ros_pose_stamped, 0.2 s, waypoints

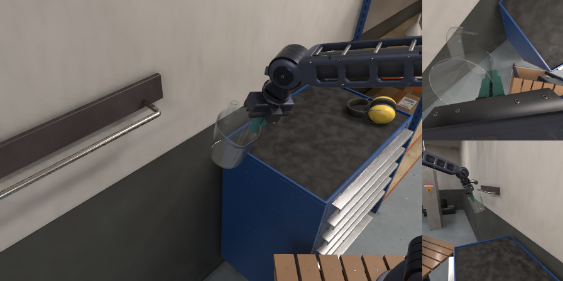R 430 360 304, 21 26 -94, 32 -93 -19, 3. Camera -322 466 899, 76 1 -65, 1 -100 -1
pose: {position: {x: 0.4305, y: 0.3600, z: 0.3042}, orientation: {x: -0.973, y: -0.151, z: -0.127, w: 0.116}}
gripper: {position: 0.0032}

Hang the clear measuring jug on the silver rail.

pose: {position: {x: 0.3754, y: 0.4093, z: 0.3215}, orientation: {x: -0.944, y: -0.222, z: -0.191, w: 0.150}}
gripper: {position: 0.0005}
